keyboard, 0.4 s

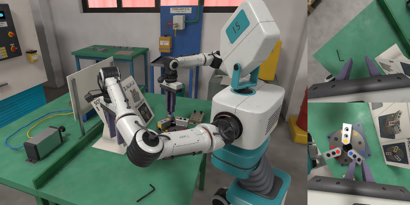R 81 562 1107, 0 100 0, -64 0 77, 22. L -158 499 742, 0 100 0, -63 0 78, 50. Base. Camera 697, -1 42 91, 100 2 0

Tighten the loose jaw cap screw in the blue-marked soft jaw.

R> a2 w2 q18
